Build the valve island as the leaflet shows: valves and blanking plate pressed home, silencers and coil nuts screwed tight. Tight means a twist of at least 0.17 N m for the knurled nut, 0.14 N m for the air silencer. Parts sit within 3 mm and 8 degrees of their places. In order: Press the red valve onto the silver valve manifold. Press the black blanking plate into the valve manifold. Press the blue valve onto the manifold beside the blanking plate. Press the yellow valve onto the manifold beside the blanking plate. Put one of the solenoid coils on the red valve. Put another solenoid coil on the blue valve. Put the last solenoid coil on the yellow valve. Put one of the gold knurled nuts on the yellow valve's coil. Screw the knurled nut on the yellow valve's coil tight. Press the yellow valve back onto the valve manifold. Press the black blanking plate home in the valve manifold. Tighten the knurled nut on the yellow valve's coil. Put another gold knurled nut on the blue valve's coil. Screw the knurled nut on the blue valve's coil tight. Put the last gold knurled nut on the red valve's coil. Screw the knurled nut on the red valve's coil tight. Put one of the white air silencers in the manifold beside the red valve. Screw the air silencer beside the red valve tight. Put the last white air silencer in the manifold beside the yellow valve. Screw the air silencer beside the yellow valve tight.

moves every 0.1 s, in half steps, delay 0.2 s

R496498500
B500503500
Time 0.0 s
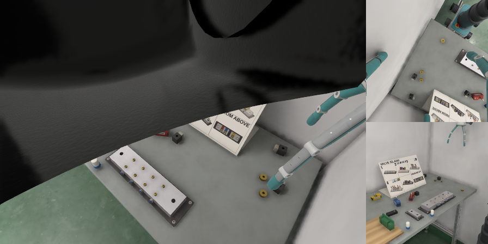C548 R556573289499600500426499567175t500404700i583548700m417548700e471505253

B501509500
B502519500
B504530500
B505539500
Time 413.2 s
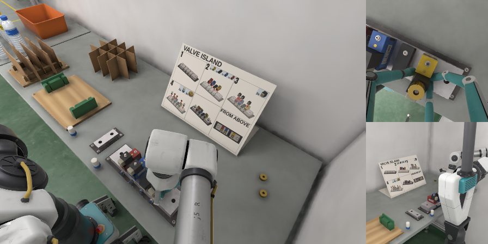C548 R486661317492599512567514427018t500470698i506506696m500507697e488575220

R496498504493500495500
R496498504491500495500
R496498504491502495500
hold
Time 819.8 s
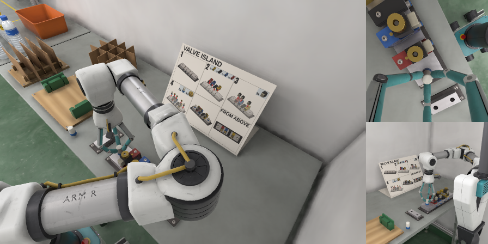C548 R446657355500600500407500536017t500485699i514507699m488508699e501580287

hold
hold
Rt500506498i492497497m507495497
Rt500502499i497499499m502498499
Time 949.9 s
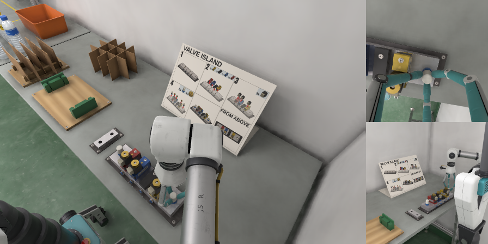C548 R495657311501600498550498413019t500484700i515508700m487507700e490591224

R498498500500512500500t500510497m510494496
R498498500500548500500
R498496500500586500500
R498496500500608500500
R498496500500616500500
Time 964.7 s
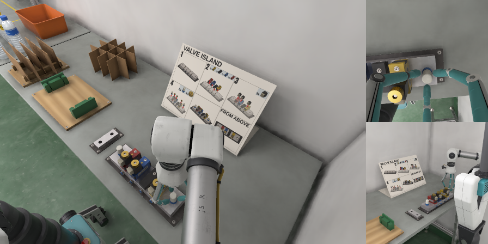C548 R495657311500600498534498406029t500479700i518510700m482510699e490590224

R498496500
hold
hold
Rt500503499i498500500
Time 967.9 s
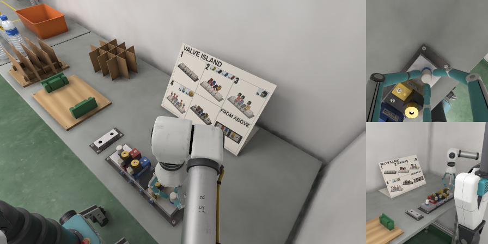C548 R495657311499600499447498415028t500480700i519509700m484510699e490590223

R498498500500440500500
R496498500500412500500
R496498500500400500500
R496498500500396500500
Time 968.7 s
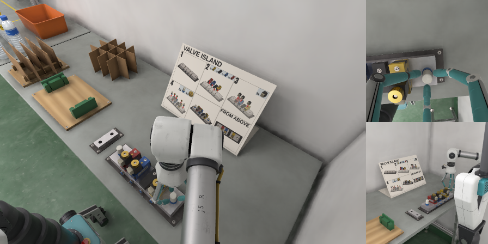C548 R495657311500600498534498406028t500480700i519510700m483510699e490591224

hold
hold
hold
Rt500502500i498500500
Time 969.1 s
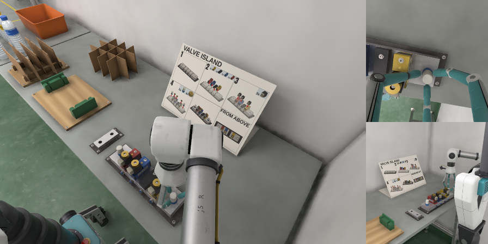C548 R495657311501600498550498413028t500480700i519510700m483510699e490591224

Rt500506500i495498500m503498501
Ri495497500
Rt500506500i495497500m504498500
Rt500501500i499499500m505497500
R496496500500528500500m505497499
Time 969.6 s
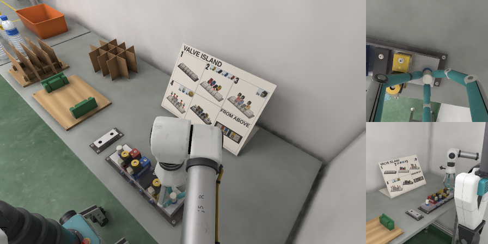C548 R495657311501600498550498413020t500485700i515509700m486508700e490591224

R496498500500568500500t500503499i496498499m502499499
R498498500500600500500t500508497i490495496m505497497
R498498500500614500500t500511496i486493495m508494496
R498496498500616500500t500510497
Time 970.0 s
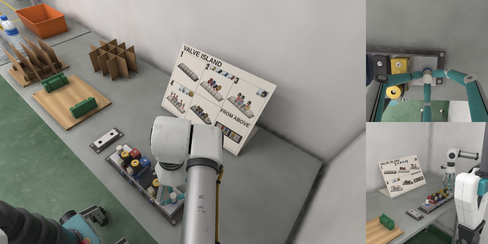C548 R495657311500600498519498402018t500485700i515508700m488508699e490591224

R498496498500616500500i488494496m508494497e495490492
R498496498500590500500i487494496
Rt500511496i486493495m510493496
R496496498498518500500t500512496i485493495m512492496
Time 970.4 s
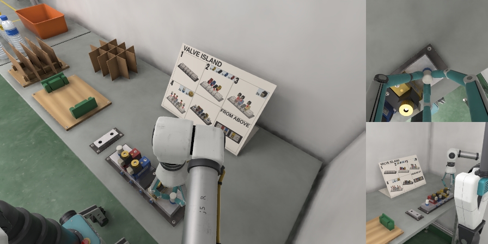C548 R495657311499600499454499411017t500486700i514508700m488507699e490590223

R496496498t500513496i485492494m513492495
hold
Rt500512497i486493495m511493496
Rt500505498i494497498m505497498
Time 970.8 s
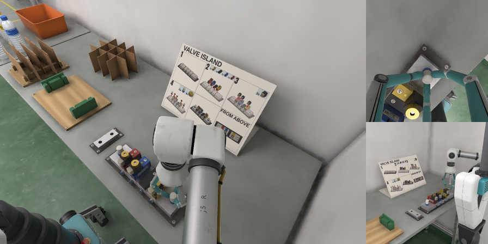C548 R495657311498600498447498415020t500483700i515508700m487507699e490590224

Rt500500499i500501500m500501500
Rt500499500i501501500m499501500
Rt500499500i501501500m499501500
Rt500499500i502501500m498501500
Rt500497500i503502500m497502500
Rt500496500m496502500
Rm497502500
Rt500499500
hold
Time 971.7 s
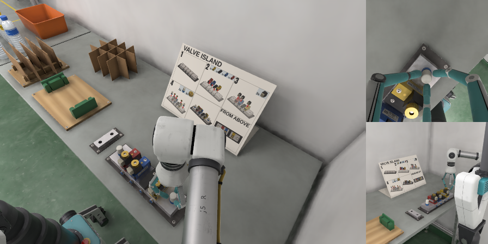C548 R495657311498600498447498415028t500479700i518510700m483509699e490590224

R496498500500474498500
R496498500500440498500
R496498500500412500500
R496496500500400500500
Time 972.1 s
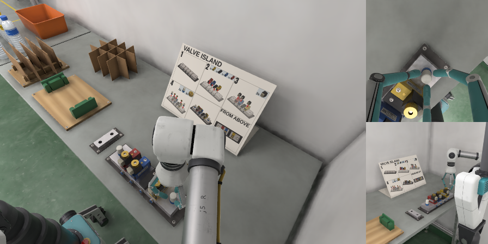C548 R495657311499600498460498409029t500479700i518510700m482510699e490590224

R498496500500396500500
R496498500502396500500
R496498500500412500500
R498498500500434500500
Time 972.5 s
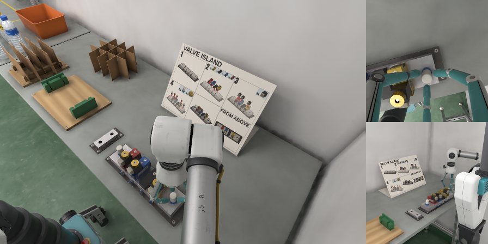C548 R495657311500600498521498402029t500479700i518510700m482510699e490591224

R498496500500460500500
hold
hold
hold
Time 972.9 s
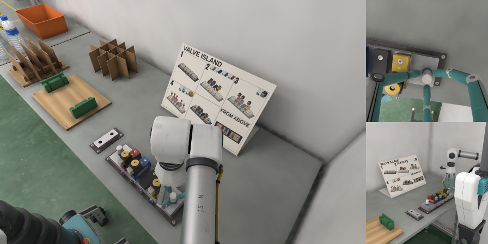C548 R495657311501600498550498413029t500479700i518510700m482510699e490591224

Rt500502500i498499500m501500500
Rt500506500i495497500m504498500
Ri495497500
Rt500506499i495497499m504498500
Rt500501499i499499499m504498500
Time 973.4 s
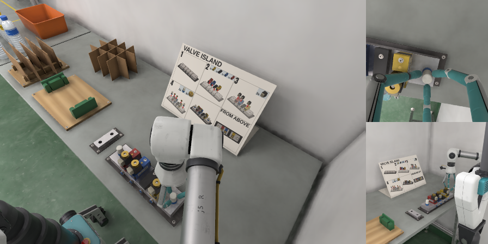C548 R495657311501600498550498413021t500483700i515509700m485509699e490591224

R496498500500528500500m504498500
R496498500500568500500t500501500i498499499m500499500
R498496500500600500500t500506499i492496498m504497498
R498496500500614500500t500509497i487494496m508494496
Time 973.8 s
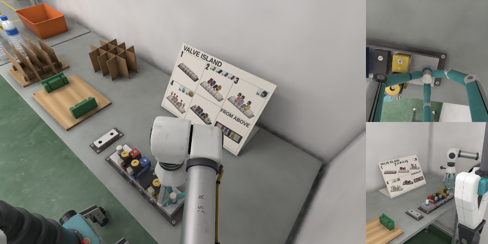C548 R495657311500600498535498406020t500484699i516508700m487508700e490591224

R498496500500616500500m509494496
R496498500500616500500
R496496500500588500500
R496496500500550500500
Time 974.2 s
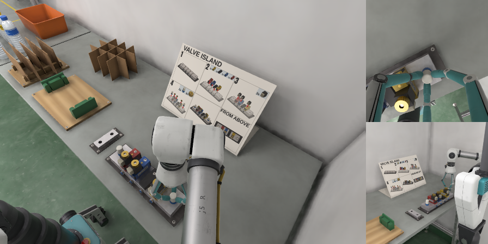C548 R495657311499600499467498406017t500485699i514507700m488507699e490591224

hold
hold
hold
hold
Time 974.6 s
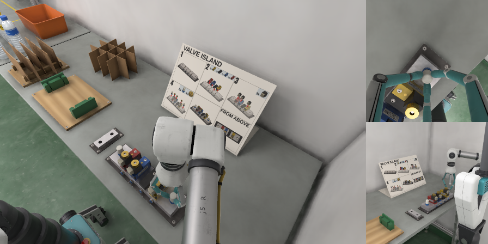C548 R495657311499600499447498415017t500485699i514507700m488507699e490591223

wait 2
R496494498
hold
Ri487496496m508494497
Rt500510497i486495495m509493496
Rt500511497i485495495m511492496
Rt500512496i484494494m512492495
Rt500508498i490496497m508495497
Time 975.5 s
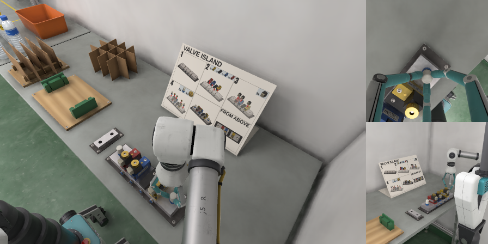C548 R495657311499600499447498415017t500485699i514507700m488507699e490591223

Rt500502499i498499499m502499499
Rt500499500i501500500m499500500
Rt500499500i501501500m499501500
Rt500499500i501501500m498501500
Rt500498500i502502500m498502500
Rt500497500i503502500m497502500
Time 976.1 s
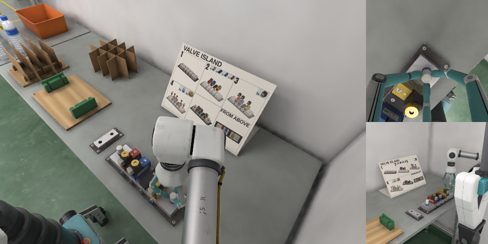C548 R495656311498600499447498415022t500482700i516508700m486508699e490591223

Ri502501500
Rt500499500i501501500m498501500
hold
R496498500500490498500m499501500
R496498500500458498500e500492498
R496498502500426500500
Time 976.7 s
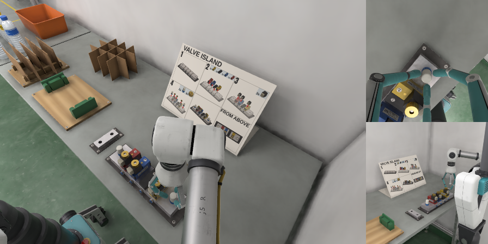C548 R495656311499600499447498415028t500479700i518510700m483510699e490591223

R498496502500404500500
R498496500500398500500
R496498498500396500500
R496498498500402500500
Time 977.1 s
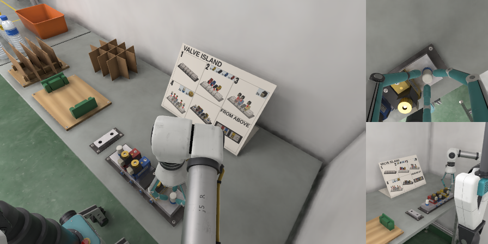C548 R495656311499600498489498401029t500479700i518510700m482510699e490590224

R496498500500422500500
R498498500500446500500
hold
hold
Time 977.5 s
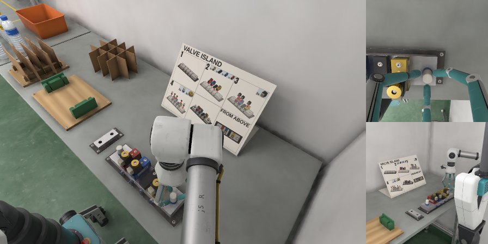C548 R495657311500600498543498410029t500479700i518510700m482510699e490590224

R498498500500498498500
hold
hold
R496498500500500500500t500504500i496498500m503498500
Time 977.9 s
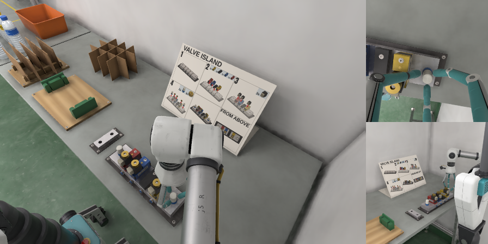C548 R495657311501600498550498413029t500479700i518510700m482510699e490590224

Rt500505500i495497500m504498500
Rt500505500i495497500m504498500
Rt500505500i499500499m504498500
Rt500501500i499500499m504498500
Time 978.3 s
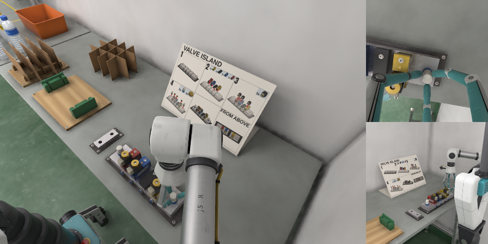C548 R495657311501600498550498413021t500483700i515509700m486509699e490590224

Rt500501500i497499499m500499500
Rt500505498i491495498m505497498
Rt500509497i487492496m509494496
R496496500500512500500i488493496
R496496500500548500500
R496496500500586500500
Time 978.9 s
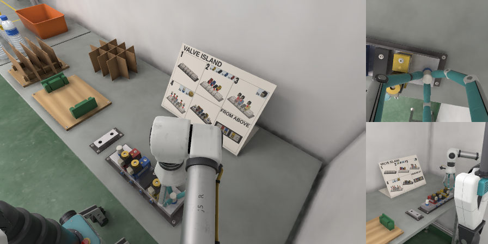C548 R495657311501600498549498413017t500486699i514508700m488507699e490591224

R498498500500608500500
R496498498500616500500
R496496498500616500500
R496496498500606500500
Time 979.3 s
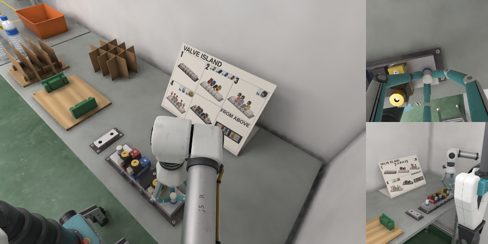C548 R495657311500600498493498400017t500485699i514508700m488507699e490591224

R496496498500570500500t500510497i487494496m509495497
Rt500511496i485493495m510494496
R496496498t500512496i484493494m512493495
hold
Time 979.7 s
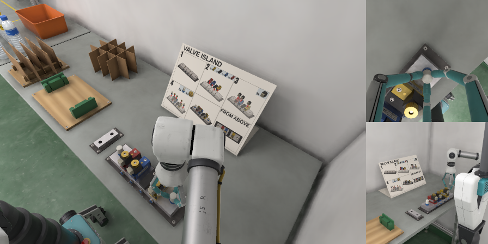C548 R495657311499600499447498415017t500485699i514507700m488507699e490591223

hold
Rt500508498i490495497m508496498
Rt500502499i498499499m502499499
Rt500499500i501500500m499500500
Rt500499500i501501500m499501500
Rt500499500i501501500m498501500
Rt500498500i502502500m498502500
Rt500497500i503502500m497502500
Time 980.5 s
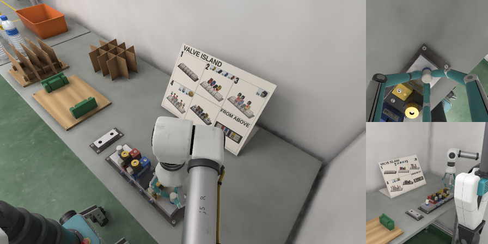C548 R495657311499600499447498415021t500482700i516508700m487507699e490591223

hold
Rm498501500
hold
R498498500500490500500i499501499m499501500
R496498502500458500500m499501500
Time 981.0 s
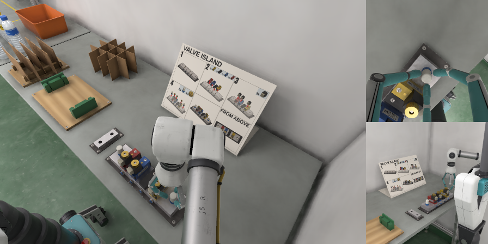C548 R495657311499600499447498415028t500479700i519510700m483510699e490591223

R496498502500426500500e498492498
R496496500500404500500
R498496498500398498500
R498498498500396498500
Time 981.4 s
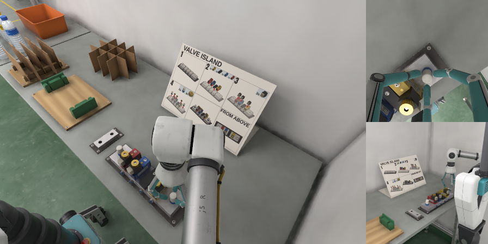C548 R495657311499600498481498402029t500479700i518511699m482510699e490590224

R498498500500402500500
R498498500500422500500
R496498500500446500500
R496498500500472500500
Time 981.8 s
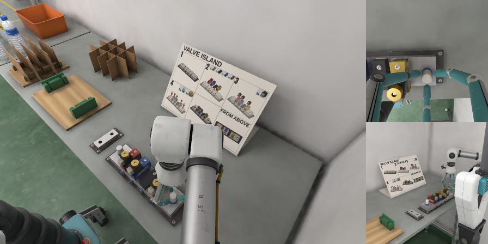C548 R495657311500600498539498408029t500479700i518511699m482510699e490590224

hold
hold
hold
Rt500505499i498498500m503498500
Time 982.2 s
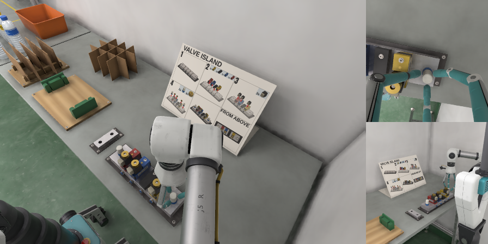C548 R495657311500600498550498413029t500479700i518511699m482510699e490590224

Rt500506499i497498500m504498500
Rt500505500m504498500
Rt500504500i497498500m504498500
R498498500500512500500t500499500i501500500m504498500
R498498500500548500500i501500500m504498500
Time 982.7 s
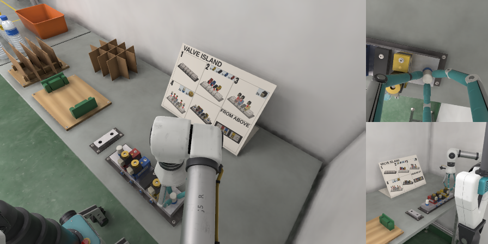C548 R495657311500600498550498413020t500485700i516509699m487508699e490590224

R498498500500584500500t500504499i496498499m503498499
R498496500500608498500t500509498i490495497m508495497
R498496500500616498500i491495497m507495497
R498496500500618498500t500508497i491495497m508493496
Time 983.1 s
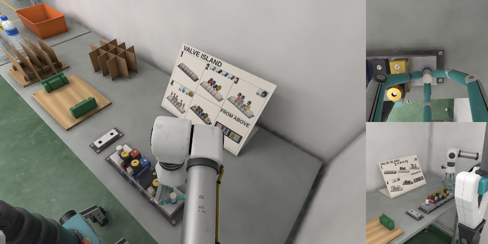C548 R495657311500600498511498401018t500485699i515508699m489508699e490590224

R498498498500606500500t500509497
R498496498500570500500i491496497m508493496
Rt500510497i489495496m509493496
Rt500512496i488494496m511492495
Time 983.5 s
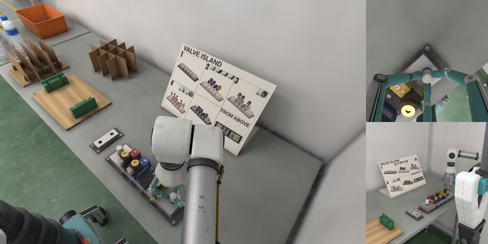C548 R495657311499600499450498413017t500485699i514508699m489507699e490591224

R496496498i487493496m512491495
hold
Rt500508498i492496497m508494497
Rt500502499i498499499m502499499
Rt500499500i501501500m499501500
Rt500499500i501501500m499501500
Rt500499500i502501500m498501500
Rt500498500i502501500m498501500
